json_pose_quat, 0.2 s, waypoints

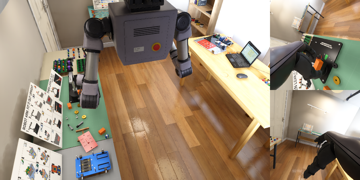R 473 -277 1247, 43 27 -86, 90 -22 38, 96, tips 15 -12 123, 26 105 124, 5 106 125, -16 106 122, -40 102 103. L 280 368 963, 13 35 -93, -93 37 1, 49, tips 15 -15 124, 23 -79 125, 5 -79 125, -11 -40 66, -27 -38 59. Base. Camera -835 262 1947, 70 -19 -69, -27 -96 0
{"right": {"position": [0.473, -0.277, 1.247], "rotation": [0.038, 0.737, 0.622, 0.261], "gripper": 0.096, "thumb": [0.015, -0.012, 0.123], "index": [0.026, 0.105, 0.124], "middle": [0.005, 0.106, 0.125], "ring": [-0.016, 0.106, 0.122], "little": [-0.040, 0.102, 0.103]}, "left": {"position": [0.280, 0.368, 0.963], "rotation": [0.156, -0.550, 0.813, 0.111], "gripper": 0.049, "thumb": [0.015, -0.015, 0.124], "index": [0.023, -0.079, 0.125], "middle": [0.005, -0.079, 0.125], "ring": [-0.011, -0.040, 0.066], "little": [-0.027, -0.038, 0.059]}, "base": [0.000, 0.000, 0.000]}

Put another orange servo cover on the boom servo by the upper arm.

{"right": {"position": [0.473, -0.277, 1.246]}, "left": {"position": [0.251, 0.372, 0.949], "rotation": [0.164, -0.422, 0.888, 0.074], "gripper": 0.050, "ring": [-0.012, -0.040, 0.065]}}
